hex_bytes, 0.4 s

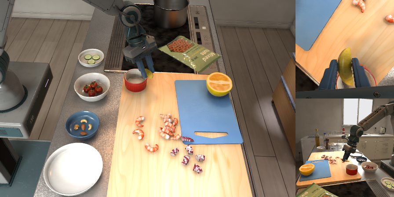R 18 672 762, 29 94 -16, -74 12 -66, 26. Camera 1637, 2 73 68, 100 -3 0

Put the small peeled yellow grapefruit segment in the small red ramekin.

57B85876487E7E156AC95
